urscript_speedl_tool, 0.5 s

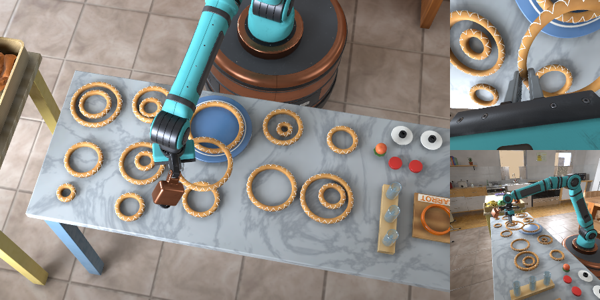R -145 1544 687, 0 100 -1, 99 0 10, 13. Camera 1620, -1 90 43, 100 1 0

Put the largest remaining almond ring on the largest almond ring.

speedl(in_tool([0.198, 0.063, 0.003, 0.00, 0.00, 0.00]), a=5)
rq_move(235)
